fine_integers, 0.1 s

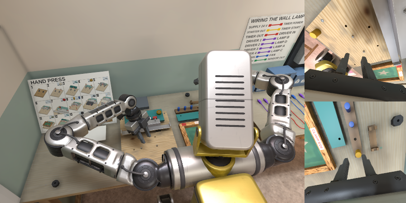R 510 -204 79, -1 1 -100, 100 0 -1, 36. L 297 195 101, -29 -28 -92, 71 -71 0, 34. Base. Camera -216 229 814, 72 -10 -68, -17 -99 -3
50958,-20378,7905,-22149,-22130,26,3584,29699,19479,10130,27095,11213,-5700,3365,0,0,0

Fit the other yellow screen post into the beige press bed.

51833,-20570,7205,-22183,-22193,-47,3584,33117,15707,10529,27023,11208,-5666,3365,2,5,1
